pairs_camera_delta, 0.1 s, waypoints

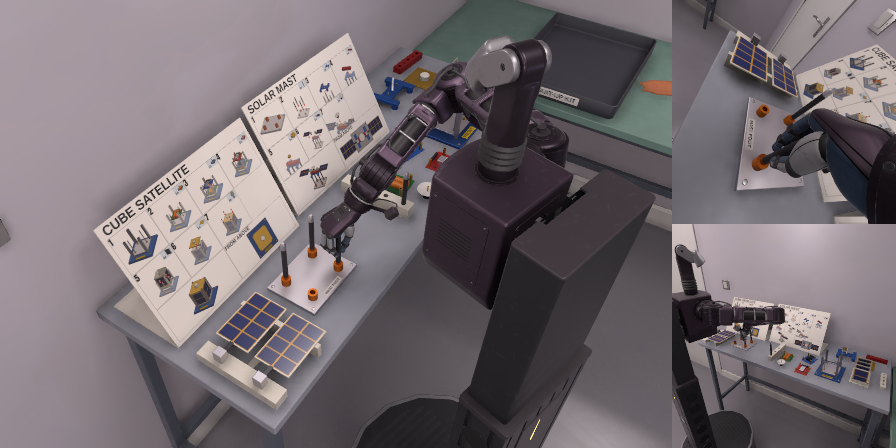R 5 57 1384, 0 70 72, -89 32 -31, 4, tips 13 30 105, 20 48 106, 6 46 106, -9 36 48, -19 35 43. Base. Camera 1099, 0 -70 -71

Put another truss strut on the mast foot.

position x=+0 y=-2 z=-2 rotation rx=-0.3 ry=+0.3 rz=-0.1 grip=-4 thumb thumb_x=+0 thumb_y=+12 thumb_z=-3 index index_x=-1 index_y=-4 index_z=-2 middle middle_x=-1 middle_y=-5 middle_z=-3 ring ring_x=+1 ring_y=-1 ring_z=+0 little little_x=+0 little_y=+0 little_z=+0 | base forward=+0 left=+0 turn_left=+0.0
